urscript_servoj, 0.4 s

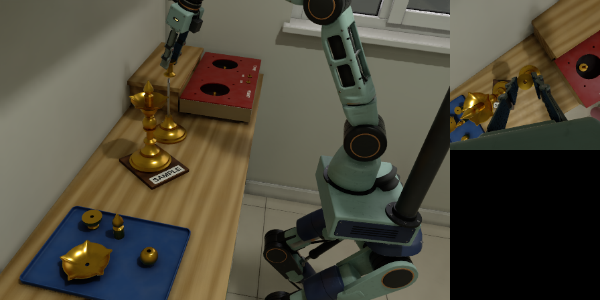R joints 12 23 -17 73 8 65 -4, 594 -245 279, 31 -13 -94, -41 -91 0, 35. Torso joints 230. Base. Camera 390 887 739, 0 -82 -57, -99 -6 9
servoj([0.2068, 0.4041, -0.2949, 1.2777, 0.1434, 1.1362, -0.0742])
rq_move(190)
set_torso([0.230])
set_base([0.000, 0.000, 0.0000])

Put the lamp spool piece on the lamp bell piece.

servoj([0.2103, 0.4113, -0.2931, 1.3003, 0.1467, 1.1016, -0.0798])
rq_move(255)
